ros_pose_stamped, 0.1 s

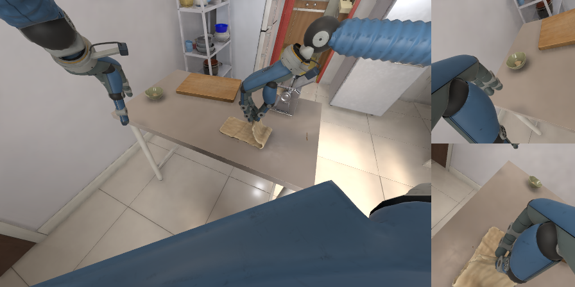R 535 -347 110, -6 -6 -100, 69 72 -9, 0, tips 27 66 196, 36 90 199, 7 87 197, -22 86 194. L 697 136 167, 0 0 -100, -100 0 0, 154, tips 26 17 196, 37 -167 198, 7 -168 200, -22 -169 194. Camera 93 -29 523, 63 -21 -75, -32 -95 0
right_pose: {position: {x: 0.5352, y: -0.3468, z: 0.1104}, orientation: {x: -0.370, y: -0.928, z: 0.040, w: 0.018}}
right_gripper: {position: 0.0000}
right_thumb: {thumb_x: 0.0271, thumb_y: 0.0664, thumb_z: 0.1957}
right_index: {index_x: 0.0364, index_y: 0.0901, index_z: 0.1992}
right_middle: {middle_x: 0.0069, middle_y: 0.0866, middle_z: 0.1972}
right_ring: {ring_x: -0.0222, ring_y: 0.0861, ring_z: 0.1937}
left_pose: {position: {x: 0.6968, y: 0.1357, z: 0.1670}, orientation: {x: -0.707, y: 0.707, z: 0.002, w: 0.000}}
left_gripper: {position: 0.1536}
left_thumb: {thumb_x: 0.0264, thumb_y: 0.0173, thumb_z: 0.1964}
left_index: {index_x: 0.0371, index_y: -0.1671, index_z: 0.1985}
left_middle: {middle_x: 0.0071, middle_y: -0.1677, middle_z: 0.1996}
left_ring: {ring_x: -0.0221, ring_y: -0.1685, ring_z: 0.1937}

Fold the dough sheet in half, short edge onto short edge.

right_pose: {position: {x: 0.5442, y: -0.3385, z: 0.1290}, orientation: {x: -0.372, y: -0.927, z: 0.046, w: 0.017}}
right_thumb: {thumb_x: 0.0292, thumb_y: 0.0820, thumb_z: 0.1895}
right_index: {index_x: 0.0362, index_y: 0.0784, index_z: 0.1949}
right_middle: {middle_x: 0.0071, middle_y: 0.0858, middle_z: 0.1967}
right_ring: {ring_x: -0.0222, ring_y: 0.0870, ring_z: 0.1937}
left_pose: {position: {x: 0.6968, y: 0.1356, z: 0.1671}, orientation: {x: -0.707, y: 0.707, z: 0.001, w: 0.000}}
